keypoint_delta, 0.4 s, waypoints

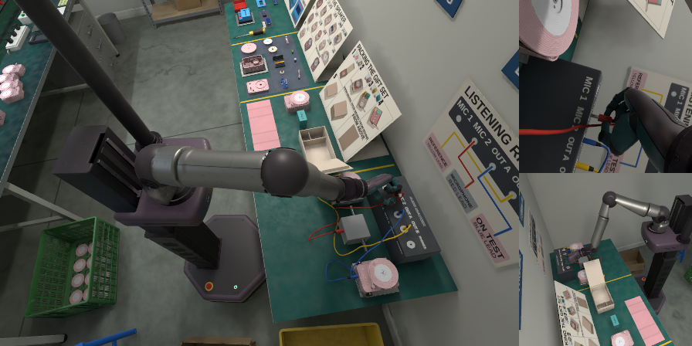R 365 841 351, 77 39 -50, 58 -11 81, 1, tips 16 34 106, 19 56 108, 7 45 63, -10 43 57, -22 42 51. Base. Camera 997, -10 87 49, 99 11 0

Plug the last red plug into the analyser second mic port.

R498510500503499504497501496t504522487i505480486m500500500r500500500l500500500
